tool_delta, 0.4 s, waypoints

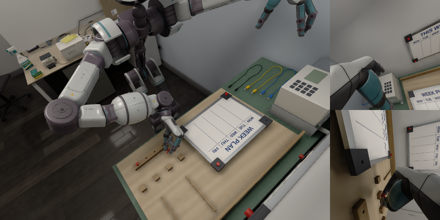R -127 818 429, -44 67 -60, 81 0 -59, 1, tips 22 44 153, 24 74 155, 9 56 80. L 357 371 640, 0 100 0, -78 0 62, 119, tips 22 14 152, 30 -130 154, 6 -130 154. Base. Camera 891, -13 76 64, 98 18 0

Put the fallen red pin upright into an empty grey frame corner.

R486498487501506501499t501506498i501493498m500500500 L500500500 B500500500
